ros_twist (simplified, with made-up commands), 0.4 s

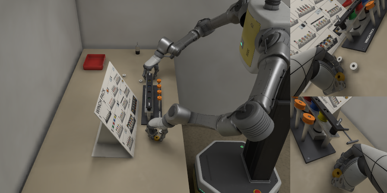R 591 -236 16, 0 0 -100, 86 51 0, 23, tips 15 31 134, 25 69 135, 7 70 135, -11 47 60. L 555 290 17, 0 0 -100, -87 49 0, 23, tips 15 -31 134, 26 -69 135, 6 -71 136, -11 -47 60. Base. Camera 582 1278 988, 3 -80 -59, -100 -3 0

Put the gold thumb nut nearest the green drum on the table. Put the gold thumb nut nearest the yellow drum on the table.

right_twist: {linear: {x: 0.000, y: 0.000, z: 0.000}, angular: {x: 0.00, y: 0.00, z: 0.00}}
right_gripper: {position: 0.046}
right_thumb: {thumb_x: -0.005, thumb_y: -0.032, thumb_z: 0.000}
right_index: {index_x: 0.000, index_y: 0.027, index_z: 0.000}
right_middle: {middle_x: -0.002, middle_y: 0.035, middle_z: 0.000}
right_ring: {ring_x: 0.000, ring_y: -0.005, ring_z: 0.013}
left_twist: {linear: {x: 0.000, y: 0.000, z: 0.000}, angular: {x: 0.00, y: 0.00, z: 0.00}}
left_gripper: {position: 0.042}
left_thumb: {thumb_x: -0.004, thumb_y: 0.028, thumb_z: 0.000}
left_index: {index_x: 0.000, index_y: -0.026, index_z: 0.002}
left_middle: {middle_x: 0.000, middle_y: -0.026, middle_z: 0.000}
left_ring: {ring_x: 0.000, ring_y: 0.008, ring_z: 0.017}
cmd_vel: {linear: {x: 0.000, y: 0.000}, angular: {z: 0.000}}
